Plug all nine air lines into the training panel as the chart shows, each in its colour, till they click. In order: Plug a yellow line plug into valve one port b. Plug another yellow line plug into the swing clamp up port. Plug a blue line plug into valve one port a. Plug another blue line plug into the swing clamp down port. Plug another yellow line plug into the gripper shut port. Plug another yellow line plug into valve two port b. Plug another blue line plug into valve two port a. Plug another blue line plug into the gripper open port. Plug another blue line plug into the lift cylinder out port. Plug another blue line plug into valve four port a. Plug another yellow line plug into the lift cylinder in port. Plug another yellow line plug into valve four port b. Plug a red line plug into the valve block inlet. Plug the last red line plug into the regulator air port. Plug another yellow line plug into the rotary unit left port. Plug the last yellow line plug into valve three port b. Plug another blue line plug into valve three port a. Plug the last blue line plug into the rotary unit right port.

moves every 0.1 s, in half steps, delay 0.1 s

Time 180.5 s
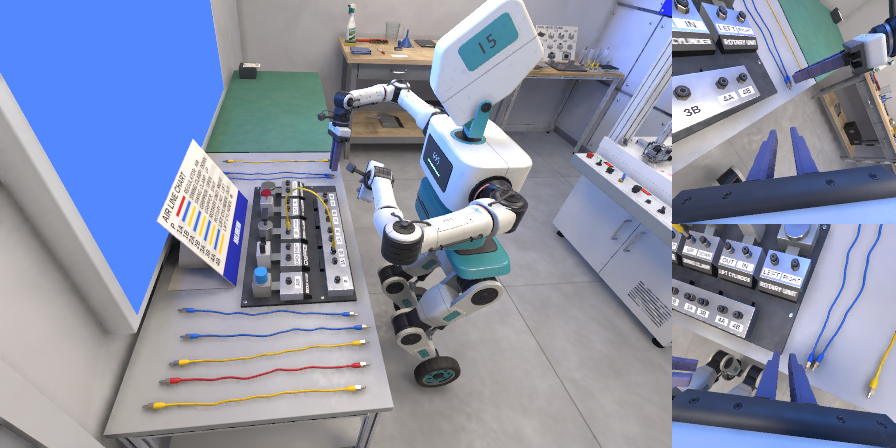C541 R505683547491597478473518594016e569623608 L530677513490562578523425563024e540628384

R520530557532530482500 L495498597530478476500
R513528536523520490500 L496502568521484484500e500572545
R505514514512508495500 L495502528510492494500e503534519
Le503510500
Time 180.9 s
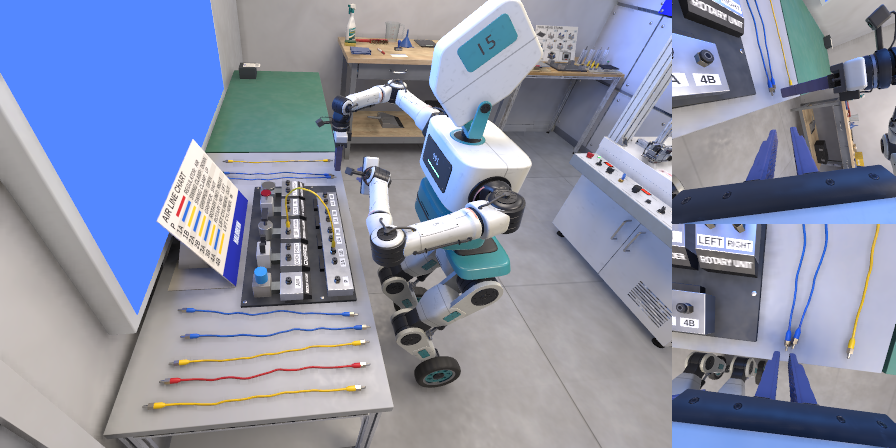C541 R508688557499600498492502600016e566622607 L530677531488550586504414551024e537644398

hold
hold
L500500500
R500504500
R507524505500496500500
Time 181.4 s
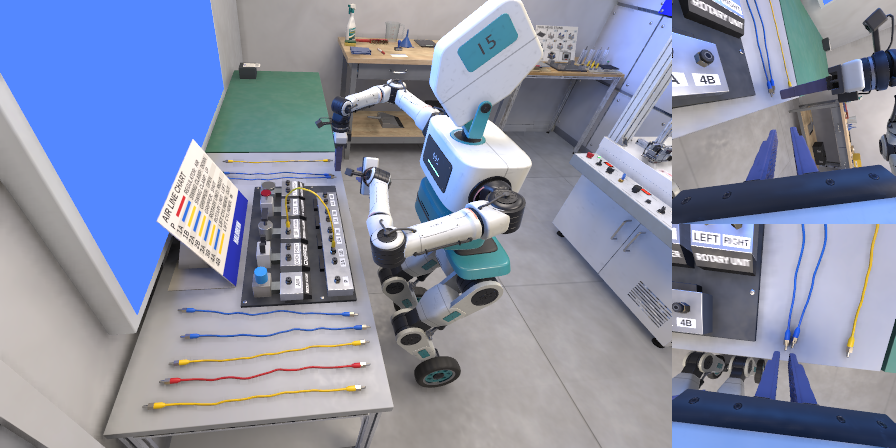C541 R509688557500600500492500600016e565622607 L529677531487549586503413550024e537646398

R514546509500492500500
R511556506500492500500
R504552502
R492532499
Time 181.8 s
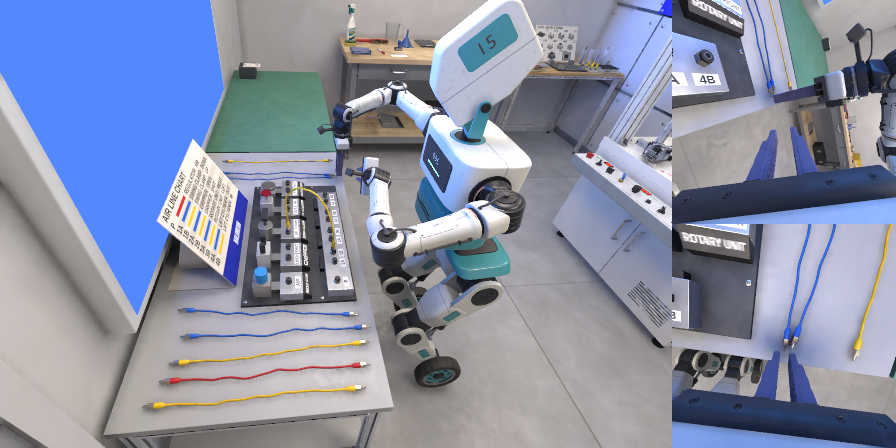C541 R511697558500600500488500599016e567624608 L530677531487549586503413550024e537646398

R485510498
R489502499
R494500500
hold
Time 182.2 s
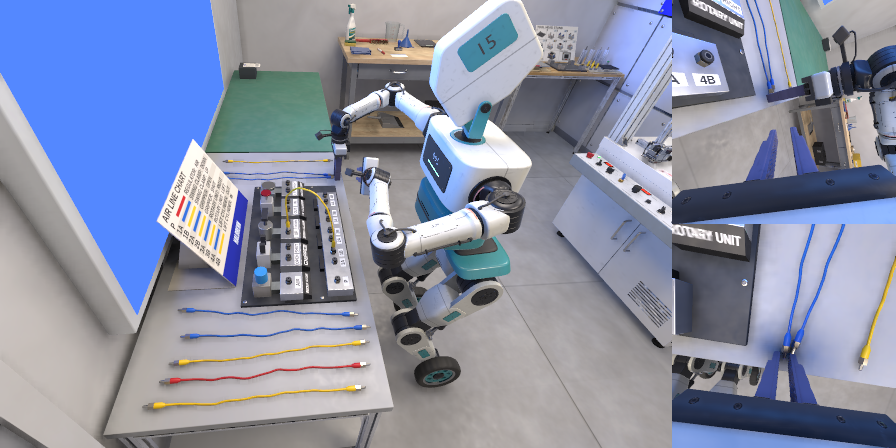C541 R509701558500600500488500599016e565625607 L529677531487549586503413550024e537646398

hold
hold
hold
R500500500500500500484
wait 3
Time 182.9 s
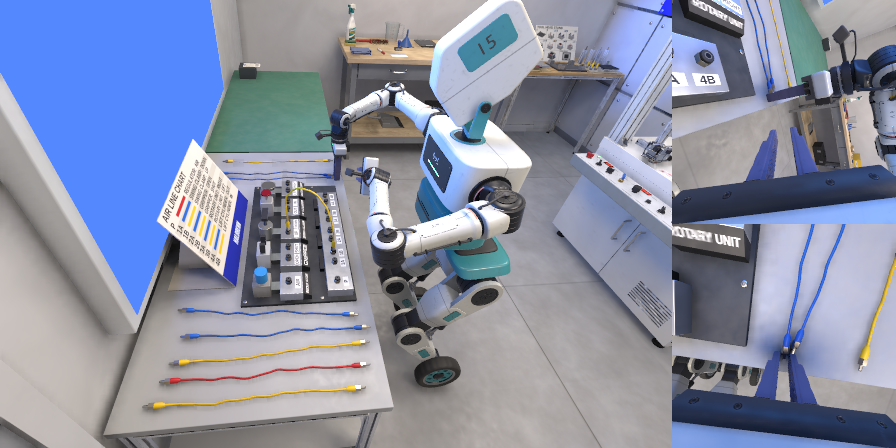C541 R508701558500600500488500599016e565625607 L529677531487549586503413550024e537646398

hold
hold
R503496500499498498500 L500500503
R520484504490488495500 L497504508
